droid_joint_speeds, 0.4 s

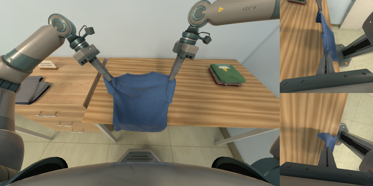R joints 125 39 -121 109 -47 73 -35, 498 -167 236, -26 21 -94, -96 0 27, 3. L joints 76 49 -57 112 116 -91 -20, 498 159 235, -22 -53 -82, -97 0 26, 3. Torso joints 654. Base. Head 0 52. Camera 131 0 573, 62 0 -79, 0 -100 0

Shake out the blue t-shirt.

[-0.23, -0.12, -0.05, -0.32, -0.07, -0.04, -0.21, 1.00, -0.11, -0.12, -0.08, -0.33, -0.17, 0.00, -0.29, 1.00, 0.004, 0.000, 0.000, 0.000, 0.00, 0.00]
